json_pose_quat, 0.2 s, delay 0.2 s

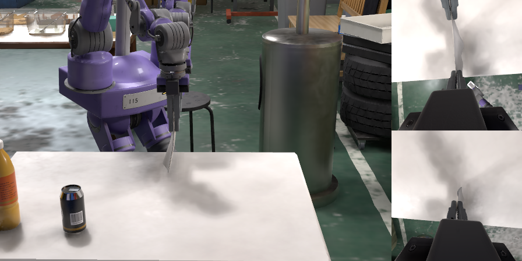R 462 -272 847, 0 0 -100, -70 -72 0, 3. L 352 -166 848, 24 -24 -94, -70 -72 0, 3. Camera 1582 -1236 1387, -69 64 -35, 68 73 -1
{"right": {"position": [0.462, -0.272, 0.847], "rotation": [0.001, 0.926, -0.377, 0.000], "gripper": 0.003}, "left": {"position": [0.352, -0.166, 0.848], "rotation": [0.067, 0.912, -0.370, 0.160], "gripper": 0.003}}

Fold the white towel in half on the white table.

{"right": {"position": [0.510, -0.223, 0.827], "rotation": [0.055, 0.925, -0.376, -0.023], "gripper": 0.006}, "left": {"position": [0.401, -0.116, 0.829], "rotation": [0.120, 0.913, -0.364, 0.138], "gripper": 0.000}}
